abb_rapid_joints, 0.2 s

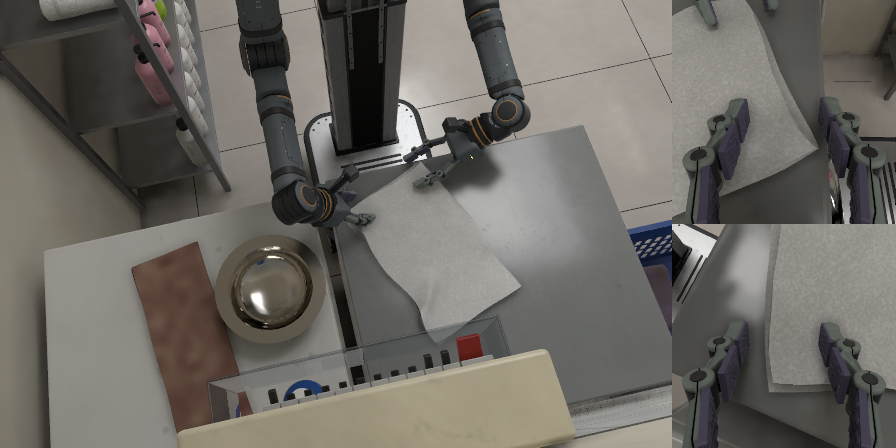R joints 3 5 89 39 -101 69, 399 -122 24, -18 55 -82, 91 40 7, 56. L joints -18 0 96 59 -79 78, 342 22 23, 9 -85 -52, -100 -7 -8, 56. Torso joints 855. Camera 867 -201 1196, -35 2 -94, 21 98 -6
T_ROB_R: MoveAbsJ [2.9,5.0,88.6,38.8,-101.3,68.6], vmax, fine, tool0;
T_ROB_R: g_MoveTo 56.0;
T_ROB_L: MoveAbsJ [-17.6,-0.3,96.4,59.4,-78.7,78.5], vmax, fine, tool0;
T_ROB_L: g_MoveTo 55.7;
Set_torso [855.1];

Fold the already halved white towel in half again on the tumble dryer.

T_ROB_R: MoveAbsJ [-4.0,4.1,94.6,42.0,-96.9,75.3], vmax, fine, tool0;
T_ROB_R: g_MoveTo 55.9;
T_ROB_L: MoveAbsJ [-14.0,4.1,95.2,59.6,-85.6,77.3], vmax, fine, tool0;
